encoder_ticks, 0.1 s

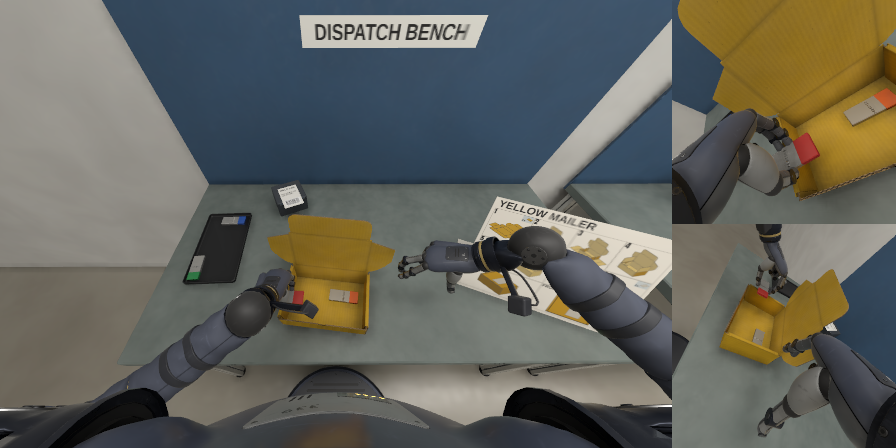R joints -4 62 -7 132 83 -65 -33, 353 -216 202, 2 7 -100, 35 94 7, 96, tips 16 -12 123, 24 104 125, 6 106 125, -10 40 66, -21 39 60. L joints 0 34 -44 137 -5 -88 51, 350 132 114, 0 0 -100, -100 4 0, 30, tips 15 -23 124, 24 -68 125, 6 -68 125, -10 -42 56, -22 -41 51. Torso joints 850. Base. Head 0 52. Camera 126 0 705, 62 0 -78, 0 -100 0
2006,2753,1966,3546,2989,1309,1677,96,16,-12,123,24,104,125,6,106,125,-10,40,66,-21,39,60,2044,2436,1549,3611,1989,1049,2633,30,15,-23,124,24,-68,125,6,-68,125,-10,-42,56,-22,-41,51,850,0,0,2048,2047,2634

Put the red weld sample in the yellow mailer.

2005,2752,1965,3546,2988,1310,1675,96,16,-11,123,23,105,125,7,106,125,-10,41,66,-21,39,60,2079,2343,1460,3576,1918,1002,2627,15,18,-54,114,22,-53,121,6,-55,120,-10,-41,57,-21,-41,51,851,0,0,2048,2047,2634
